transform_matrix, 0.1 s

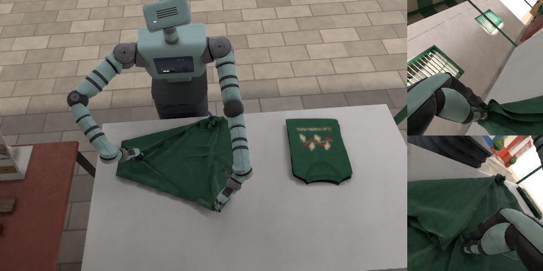R 481 -221 19, 0 1 -100, -43 90 1, 0, tips 12 33 106, 19 42 106, 3 43 106. L 784 164 114, 40 -31 -86, -68 53 -50, 0, tips 12 -31 106, 18 -41 105, 6 -43 107. Base. Camera 1093 134 1284, -50 -1 -87, 5 100 -4
right matrix: -0.903 -0.429 -0.001 0.481 -0.429 0.903 0.012 -0.221 -0.004 0.011 -1.000 0.019; gripper: 0.000; thumb: 0.012 0.033 0.106; index: 0.019 0.042 0.106; middle: 0.003 0.043 0.106
left matrix: -0.613 -0.683 0.397 0.784 -0.790 0.528 -0.310 0.164 0.002 -0.504 -0.864 0.114; gripper: 0.000; thumb: 0.012 -0.031 0.106; index: 0.018 -0.041 0.105; middle: 0.006 -0.043 0.107
base: 0.000 0.000 0.000

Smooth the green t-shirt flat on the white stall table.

right gripper: 0.001; thumb: 0.015 0.059 0.096; index: 0.016 0.026 0.099; middle: 0.004 0.035 0.102
left matrix: -0.612 -0.684 0.397 0.784 -0.791 0.527 -0.311 0.164 0.003 -0.505 -0.863 0.114; thumb: 0.016 -0.057 0.094; index: 0.016 -0.025 0.098; middle: 0.004 -0.033 0.101
